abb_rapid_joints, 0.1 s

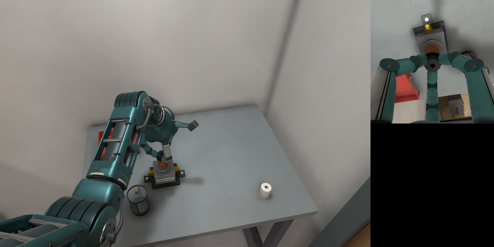R joints 38 28 72 -17 -63 -154, 472 -341 122, 0 0 -100, -47 88 0, 21, tips 0 -18 152, 17 10 152, -16 9 152. Torso joints 843. Base. Camera 21 -185 716, 63 -33 -71, -47 -88 -1
MoveAbsJ [38.0,28.1,71.7,-16.6,-63.5,-153.6], vmax, fine, tool0;
g_MoveTo 21.2;
Set_thumb [0.0,-17.9,151.7];
Set_index [17.4,10.1,152.2];
Set_middle [-16.2,9.4,152.2];
Set_torso [842.6];
Set_base [0.0,0.0,0.0];

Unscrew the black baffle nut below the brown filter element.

MoveAbsJ [38.0,28.0,71.6,-16.8,-63.0,-153.5], vmax, fine, tool0;
Set_thumb [0.0,-24.5,151.7];
Set_index [19.4,11.1,150.7];
Set_middle [-19.2,11.4,150.7];
